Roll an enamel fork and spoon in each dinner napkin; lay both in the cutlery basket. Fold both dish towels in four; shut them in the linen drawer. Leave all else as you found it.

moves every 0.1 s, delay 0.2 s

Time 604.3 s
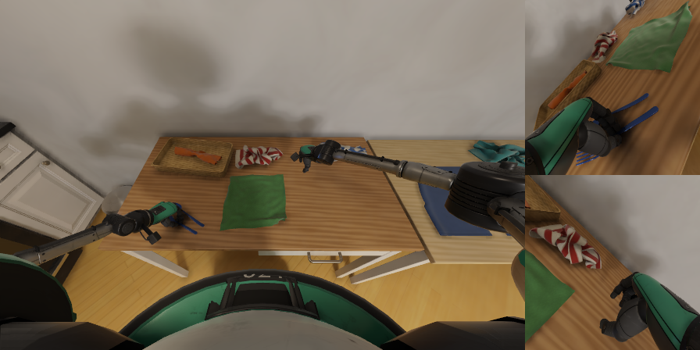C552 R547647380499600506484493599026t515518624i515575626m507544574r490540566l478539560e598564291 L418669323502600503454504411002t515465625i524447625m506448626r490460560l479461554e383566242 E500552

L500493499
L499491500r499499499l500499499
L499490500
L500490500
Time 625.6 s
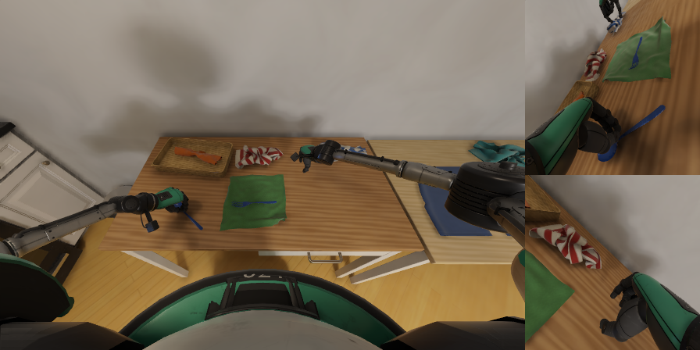C552 R547647379499600506484494599026t515518624i515575626m507544574r490540566l478539560e598564291 L423661332497600509433504426000t515457623i524449625m505451624r490457557l478459552e384566247 E500552

L501504500500496500500t500515502i501486501m501485501r500502508l501502506
L500504500t499515502i501487501m501485501l500501504
L500506500i499491500
L500507500i499496500r500500502l500500502
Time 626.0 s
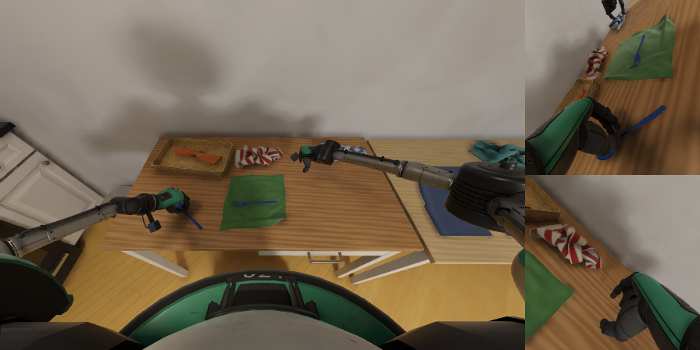C552 R547647379499600506484494599026t515518624i515575626m507544574r490540566l478539560e598564291 L423662332496600508436504423006t516463623i524442625m506442625r490459561l479461555e384566248 E500552

L500508500r500500502
L500508500t500501500
L500508499l501500501
L500507499
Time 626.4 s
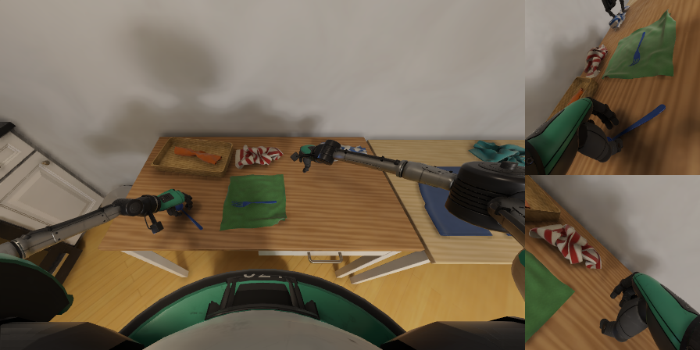C552 R547647379499600506484494599026t515518624i515575626m507544574r490540566l478539560e598564291 L423665333496600508436504423024t515473624i524433625m507433625r490460565l478461558e385568248 E500552

L500504500
hold
L500500500
hold
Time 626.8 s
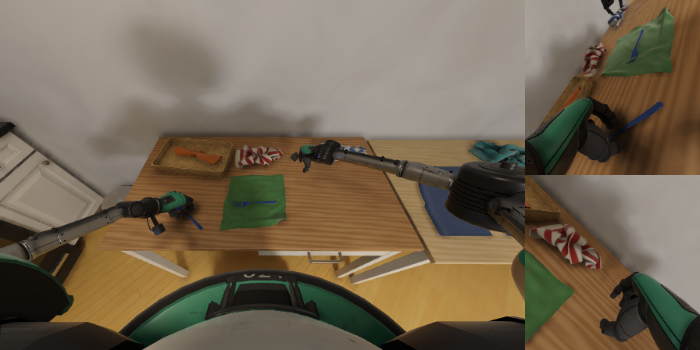C552 R547647379499600506484494599026t515518624i515575626m507544574r490540566l478539560e598564291 L423668332496600508436504423025t515473624i524433625m507433625r490460566l479461559e386569248 E500552

Lt500497500i500503500m500502500
Lt500495500i500505500m500505500
Lt500495500i500506500
Lt500495500i500506500m500505500
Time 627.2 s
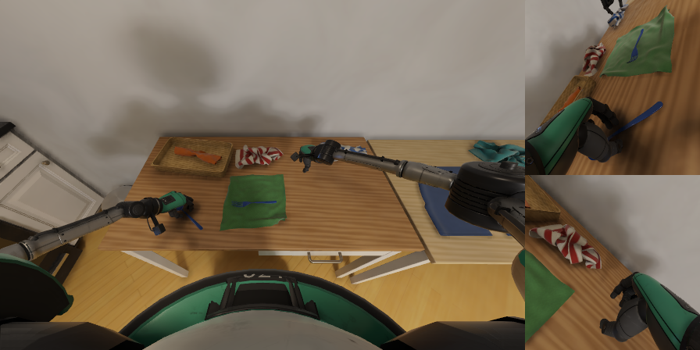C552 R547647379499600506484494599026t515518624i515575626m507544574r490540566l478539560e598564291 L423668332496600508436504423024t515473624i524434626m507433625r490460566l479461559e386569249 E500552

Lt500496500i500506500m500505500
Lt500496500i500506500m500505500
Lt500496500i500506500m500505500
Lt500495500i500506500m500505500
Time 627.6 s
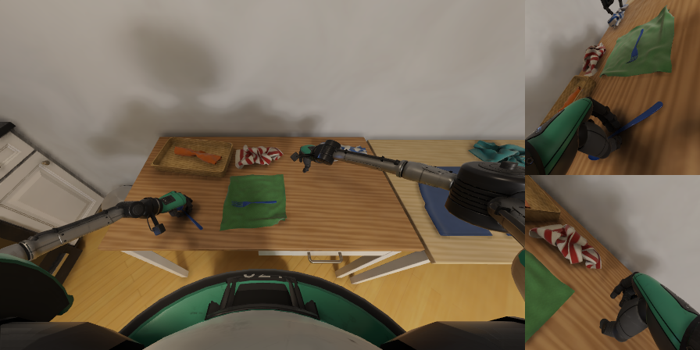C552 R547647379499600506484494599026t515518624i515575626m507544574r490540566l478539560e598564291 L423668332496600508436504423011t515467624i524441626m507440625r490460566l479461559e386569248 E500552

Lt500497500m500505500
Lt500500499i500501499m500505500
Lt501495498i499504498m500501499r500500499
Lt501489497i499506498m499502498r500500497l500500499
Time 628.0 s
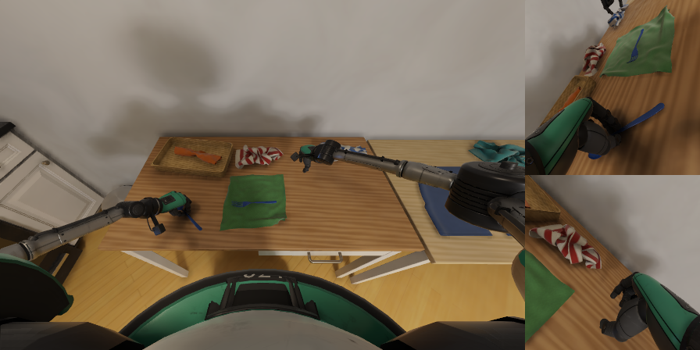C552 R547647379499600506484494599026t515518624i515575626m507544574r490540566l478539560e598564291 L423668332496600508436504423003t515464625i524446627m507445626r490460566l479461559e386569248 E500552

Lt501486496i498506498m499502498l500500497
Li498506498m499504498r500500497l501500497
Lt502490497i498506498r500500497
Lm500505498r500500497l501499498
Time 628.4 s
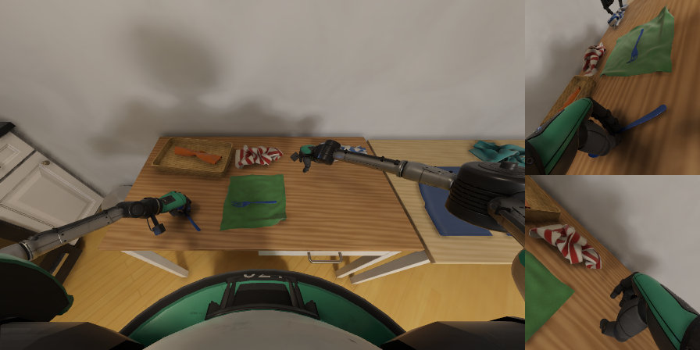C552 R547647379499600506484494599026t515518624i515575626m507544574r490540566l478539560e598564291 L423668332496600508436504423001t515462624i524447626m506445625r490460564l479461558e386569248 E500552

Lm500502499r500500497l500500498
L500499500t501493498i499506498m500503499r500500497l500500498
L500496500t501491496m500503498l500500498
L500492500i498506497r500499497l500499498
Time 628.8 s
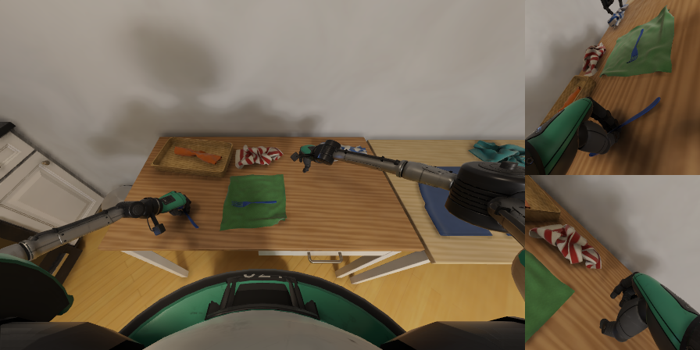C552 R547647379499600506484494599026t515518624i515575626m507544574r490540566l478539560e598564291 L423668332496600508436504423000t515457623i523449625m506448624r490460561l479460555e386569248 E500552

L500490500t502490496i498507497m500504498l500499498
L501490500t502492498i498505498m500503499
L500490500t501495499i499504499r500499499l500499499
L500490500m500502499
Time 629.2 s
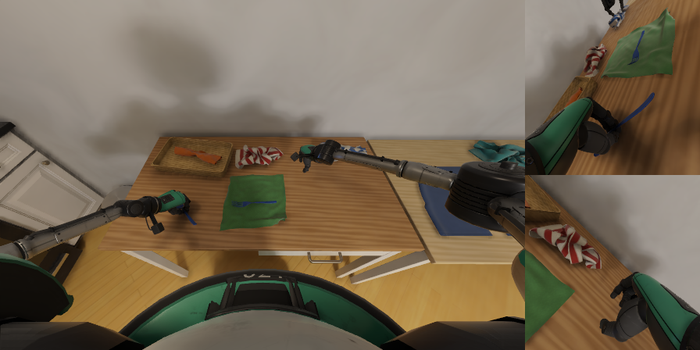C552 R547647379499600506484494599026t515518624i515575626m507544574r490540566l478539560e598564291 L423665332496600508436504423000t514457622i523450625m506448624r490459558l479460552e385568248 E500552

Lt501496499r499499499l500499499
Lt501497499i499503498m500501499r499499499
L500499500i499504499r500499500l500500501
Li499503499
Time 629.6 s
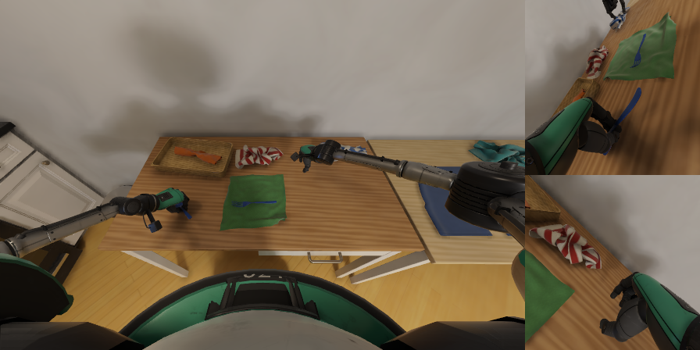C552 R547647379499600506484494599026t515518624i515575626m507544574r490540566l478539560e598564291 L423662332496600508436504423000t514457623i523450625m506448624r490458557l478459551e384566248 E500552

Lr500500501
hold
L500502500i500502499
L500505500
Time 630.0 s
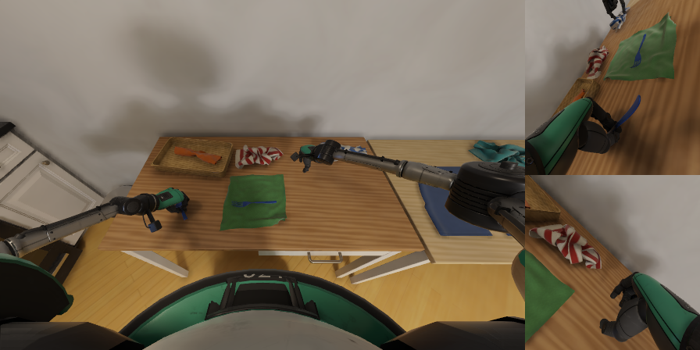C552 R547647379499600506484494599026t515518624i515575626m507544574r490540566l478539560e598564291 L423662332496600508436504423000t514458623i523451625m506448624r490457557l478459552e384566248 E500552

L500507500t502495499
L500508500i500501500m500502500r500500501
L500508500t502494498
L500508499
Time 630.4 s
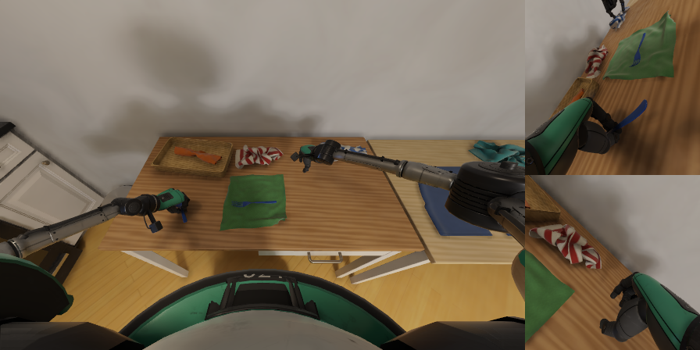C552 R547647379499600506484494599026t515518624i515575626m507544574r490540566l478539560e598564291 L423663332496600508436504423000t514459624i523452625m506448624r490458557l478459552e384567248 E500552

L499509500i499503499m499502499
L500509500i499502499m499503499r500500499
L500506500
Lt501494499i499504499
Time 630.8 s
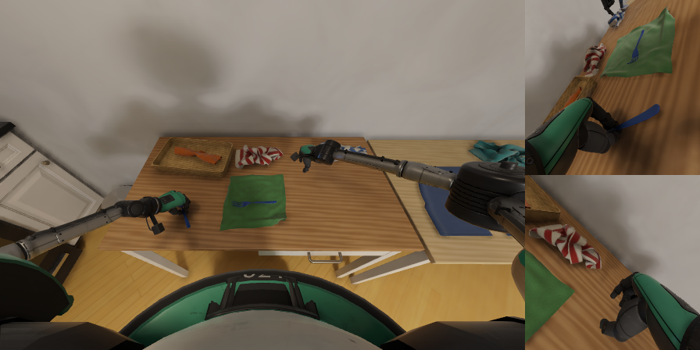C552 R547647379499600506484494599026t515518624i515575626m507544574r490540566l478539560e598564291 L423667332496600508436504423000t515458623i524451625m506448625r490458558l478459552e386569248 E500552

Lt501493498i499503499
Lr500499499l501500499
Li498505498m500503498
Lt501497499i499502500m500500499
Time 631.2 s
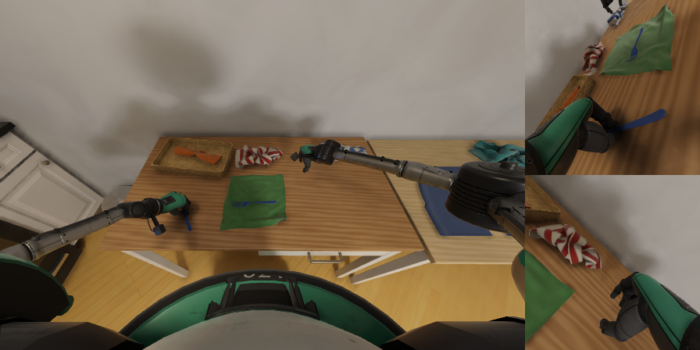C552 R547647379499600506484494599026t515518624i515575626m507544574r490540566l478539560e598564291 L423669332496600508436504423000t514458624i524451625m506449625r490458557l478459552e386570249 E500552

Lt501511502i502486503m501486502r500501502l501501503
Lt501528502i501471502m501475502r500502506l501503504
Lt501531501i500468500m500471501r500502508l500502506
Lt500525499i500475498m500479499l500501505
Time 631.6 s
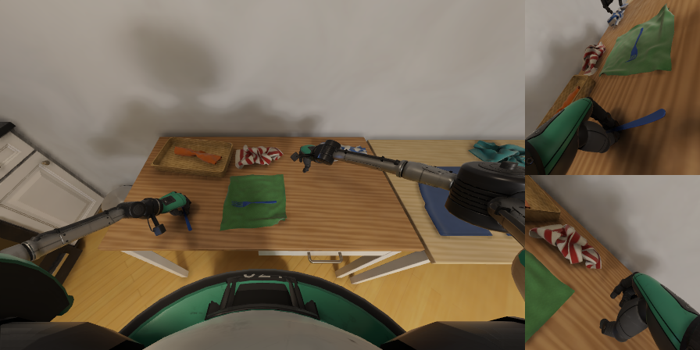C552 R547647379499600506484494599026t515518624i515575626m507544574r490540566l478539560e598564291 L423669332496600508436504423000t514459624i524449626m506446625r490457557l479459552e386570249 E500552

Li499485497r500501503
Lt500506499i499494499r500500502
Lt500501500i499499500l500500501
Li500501500r500500501
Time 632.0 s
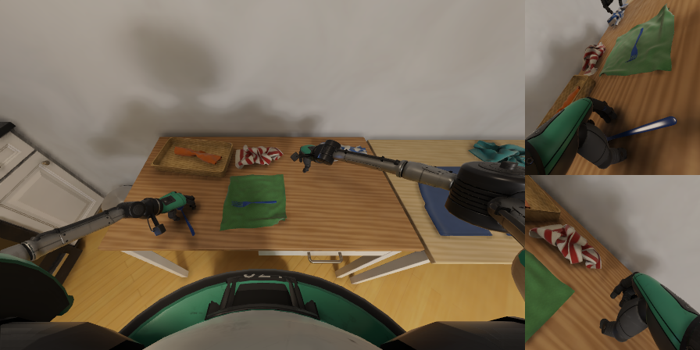C552 R547647379499600506484494599026t515518624i515575626m507544574r490540566l478539560e598564291 L423669332496600508436504423058t515490625i524417626m506417625r490459565l479461558e386570249 E500552

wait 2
Lt500499500
hold
L500499500
L500494500
L499488501
L497483503
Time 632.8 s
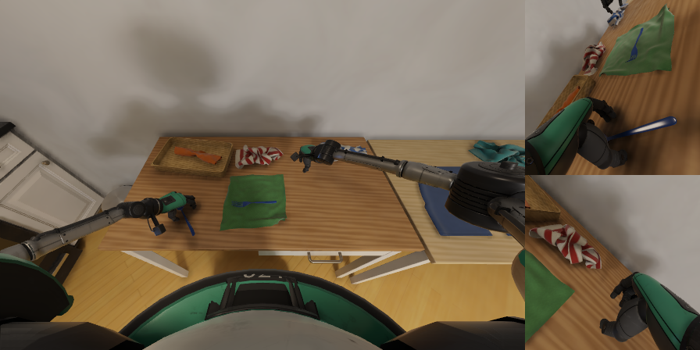C552 R547647379499600506484494599026t515518624i515575626m507544574r490540566l478539560e598564291 L423669332496600508436504423060t515491625i524416625m507416625r490460566l479461559e386570249 E500552

L494480505
L494483505
hold
L499498500
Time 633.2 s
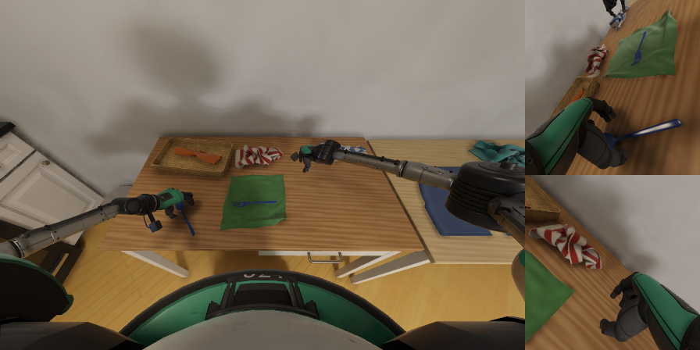C552 R547647379499600506484494599026t515518624i515575626m507544574r490540566l478539560e598564291 L422663333496600508436504423060t515491625i524416625m507416625r490460566l479461559e384566248 E500552

hold
hold
L496501503499505499500
L491502508498509498500
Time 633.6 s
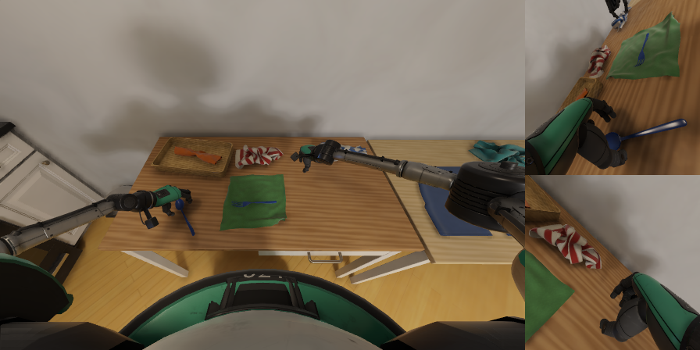C552 R547647379499600506484494599026t515518624i515575626m507544574r490540566l478539560e598564291 L421660334496600509436504423060t515491625i524416625m507416625r490460566l479461559e384565248 E500552

L490502511497512497500
L491503511497512497500
L492503509497512497500
L492504507498511498500
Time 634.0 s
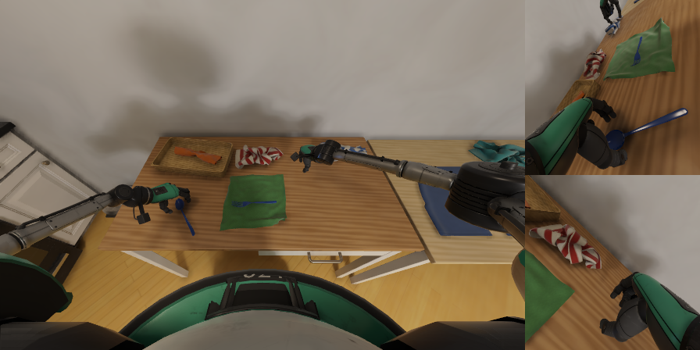C552 R547647379499600506484494599026t515518624i515575626m507544574r490540566l478539560e598564291 L418661337500600505427504432060t515491625i524416625m507416625r490460566l479461559e386568250 E500552

L494506506499508499500
L496508504
L499509502
L500509501
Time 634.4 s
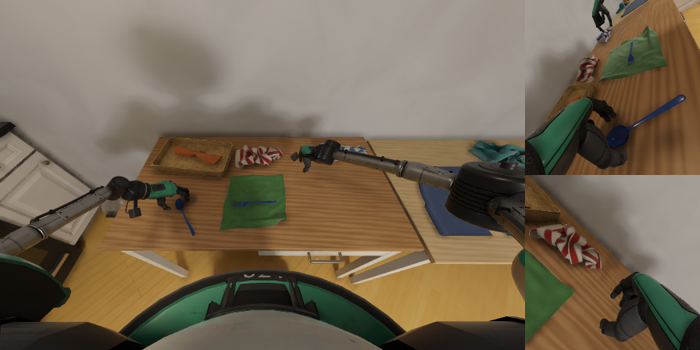C552 R547647379499600506484494599026t515518624i515575626m507544574r490540566l478539560e598564291 L415663340504600503419505442060t515491625i524416625m507416625r490460566l479461559e390574255 E500552

L500509501
L500509501
L500506500
hold
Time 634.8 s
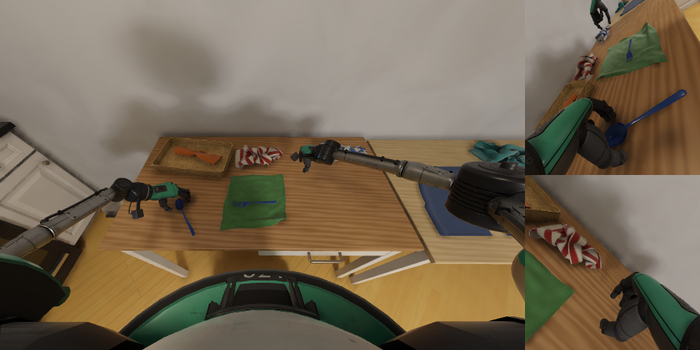C552 R547647379499600506484494599026t515518624i515575626m507544574r490540566l478539560e598564291 L415667341503600503419504442060t515491625i524416625m507416625r490460566l479461559e393576257 E500552

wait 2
Lt500496500i500505500m500505500
hold
Lt500496500i500505500m500505500
Lt500496500i500505500m500505500
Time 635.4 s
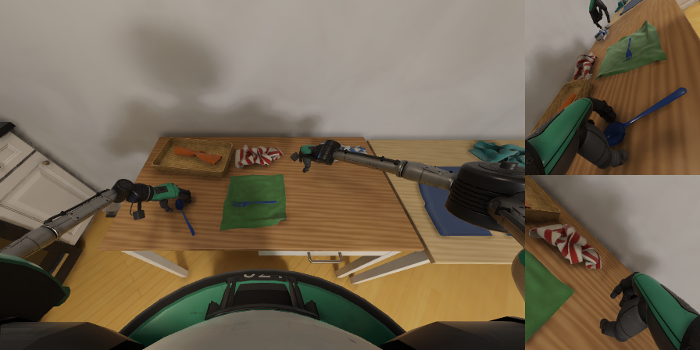C552 R547647379499600506484494599026t515518624i515575626m507544574r490540566l478539560e598564291 L415668341503600503419504442058t515490625i524417625m507417625r490460566l479461559e394577257 E500552

Lt500496500i500505500m500505500
Lt500496500i500505500m500505500
Lt500496500i500505500m500505500
Lt500496500i500505500m500505500
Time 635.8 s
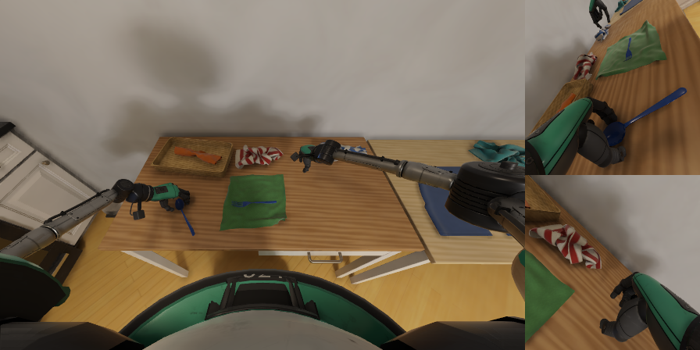C552 R547647379499600506484494599026t515518624i515575626m507544574r490540566l478539560e598564291 L415668340503600503419504442046t515485625i524424625m506424625r490460566l479461559e394577257 E500552

Lt500496500i500505500m500505500
Lt500495500i500505500m500505500
Lt500495500i500505500m500505500
Lt499500500i500505500m500501500
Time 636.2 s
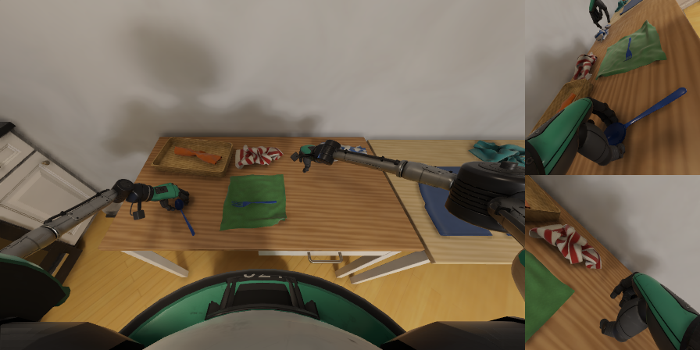C552 R547647379499600506484494599026t515518624i515575626m507544574r490540566l478539560e598564291 L415668340503600503419504442036t515480625i524430625m506430625r490460566l479461559e394577257 E500552

Lt500501500i500505500
Li500505500m500498500
Li500506500
Li500506500
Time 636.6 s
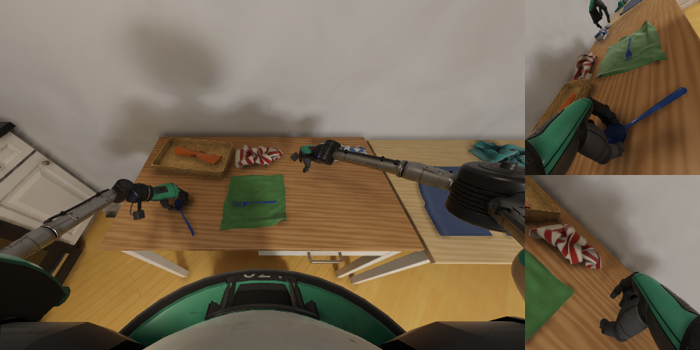C552 R547647379499600506484494599026t515518624i515575626m507544574r490540566l478539560e598564291 L415668341503600503419504442030t515479625i524436626m506432626r490460566l479461559e394577257 E500552

Li500506500
L500498500i500506500
L500495500i500507500
L500493500t500495499i499502499m500502499
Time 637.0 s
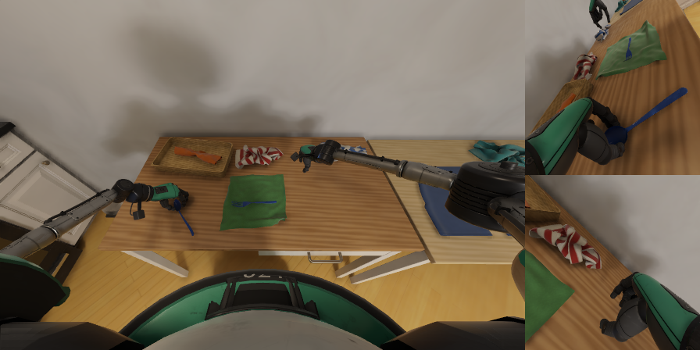C552 R547647379499600506484494599026t515518624i515575626m507544574r490540566l478539560e598564291 L415668341503600503419504442027t515479625i524442626m506431626r490460566l479461559e394577257 E500552

L500491499t500490498i499503498m500505499r500500499l500499499
L501491499t501486497i498504497m500507498r500500497l501500497e494492500
L501491499t501488498l501499497
L500493500t500500501i501501501m500502501r500500501l500500501
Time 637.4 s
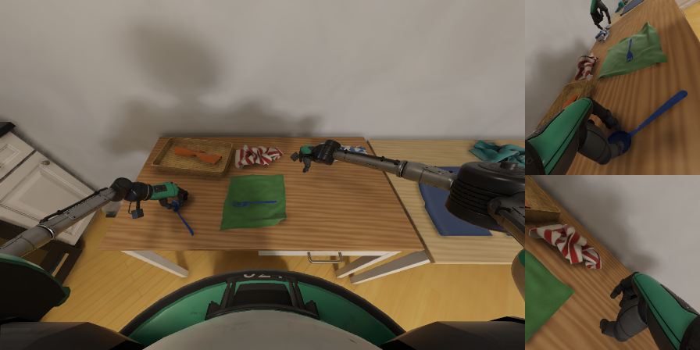C552 R547647379499600506484494599026t515518624i515575626m507544574r490540566l478539560e598564291 L415666340503600503419504442020t515475624i523448625m506433625r490460566l479461559e392576256 E500552

Lt499502502m500502502l500500503
L500499500t499501502m500502502
Lt499497501m500505500
Lt500495500m500506499
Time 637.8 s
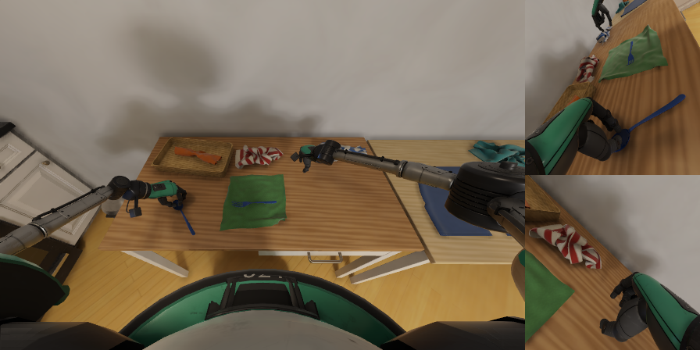C552 R547647380499600506484494599026t515518624i515575626m507544574r490540566l478539560e598564291 L415663340503600503419504442009t516468624i524450625m507438625r490460565l479461559e391574256 E500552

Lt500494500m500506500
Lt500496500i500499500m500503500
L501500498500499501500t500505500i501485501m500493500
L503499494501499503500t500510500i500488500m500489500
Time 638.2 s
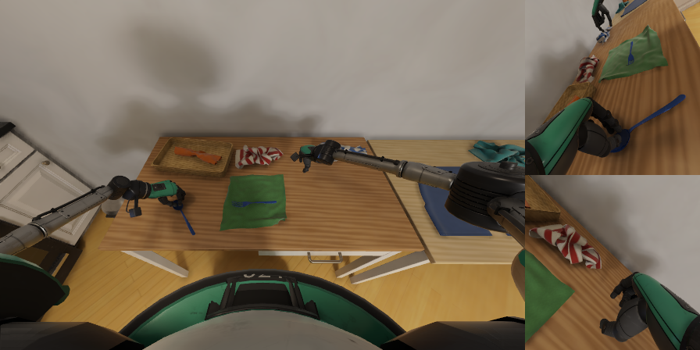C552 R547647379499600506484494599026t515518624i515575626m507544574r490540566l478539560e598564291 L415663340503600503419504442002t515464624i524450625m506444625r490460566l479461560e391574256 E500552

L505499491503499504500i500487500
L506498490503499504500i499494500
L505499490503499504500
L505499491503499504500
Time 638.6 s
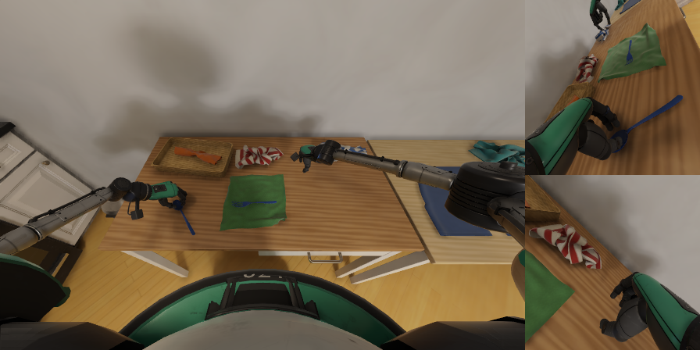C552 R547647379499600506484494599026t515518624i515575626m507544574r490540566l478539560e598564291 L416663338500600504419503441019t515470624i524438625m507436625r490460566l479461560e389572254 E500552

L506500491
L506500492501500501500
L506503492
L505504493
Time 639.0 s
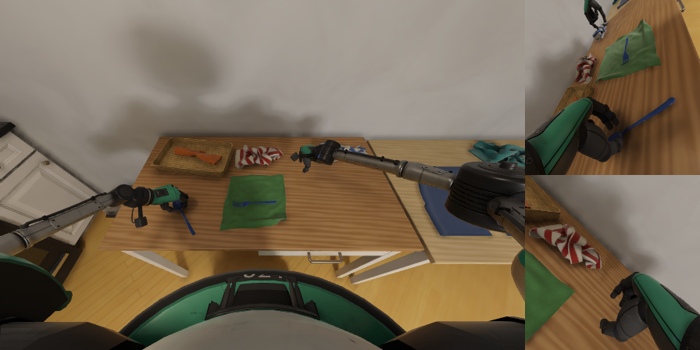C552 R547647380499600506484494599026t515518624i515575626m507544574r490540566l478539560e598564291 L418663335495600508420501440023t515472624i524434626m507434626r490460566l479461560e386569251 E500552

L503505494
L502506496
L501508498
L500509500
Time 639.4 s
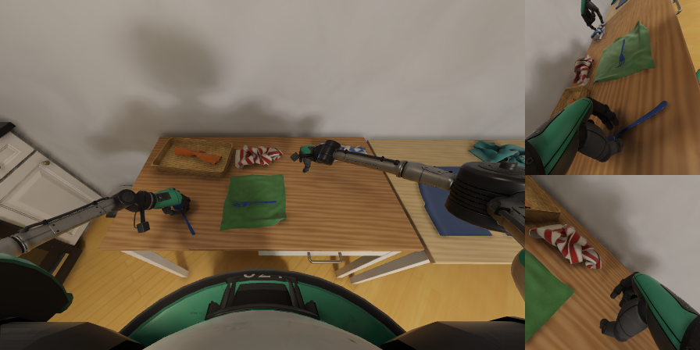C552 R547647379499600506484494599026t515518624i515575626m507544574r490540566l478539560e598564291 L420664332494599508420501440023t515472624i524434626m507434626r490460566l479461560e386568249 E500552

L500507500
hold
hold
Lt500499500i500502500m500501500
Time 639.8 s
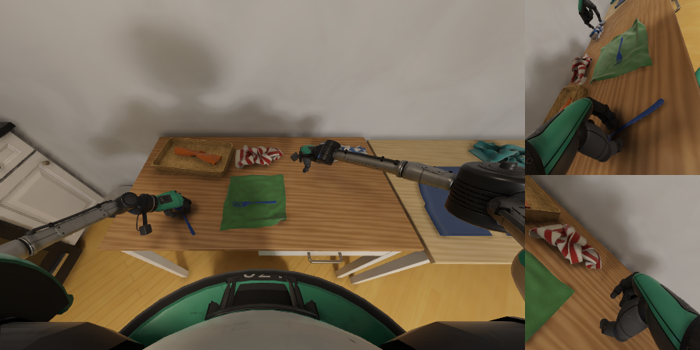C552 R547647379499600506484494599026t515518624i515575626m507544574r490540566l478539560e598564291 L420668332495600508420501440023t515472624i524434626m507434626r490460566l479461560e387571249 E500552

Lt500494500i500506500m500506500
Li500506500
Lt500495500i500507500m500506500
Lt500495500i500507500m500506500
Lt500496500i500507500m500506500
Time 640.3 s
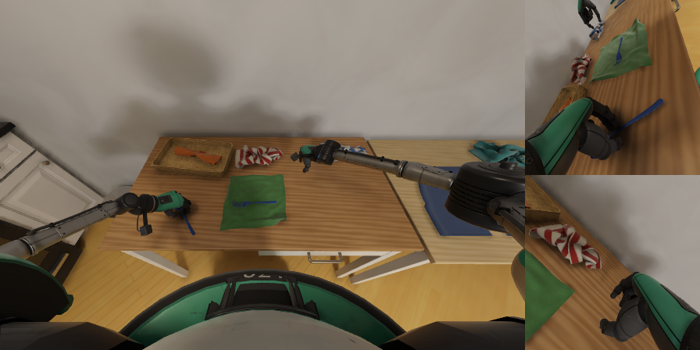C552 R547647379499600506484494599026t515518624i515575626m507544574r490540566l478539560e598564291 L420668332495599508420501440014t515468624i524439626m507439626r490460566l479461560e387571250 E500552

Lt500495500i500507500m500506500
Lt500495500i500505499m500506499
Lt500496499m500502499
Lt501492497i499504498m499503498r500500498l500500498
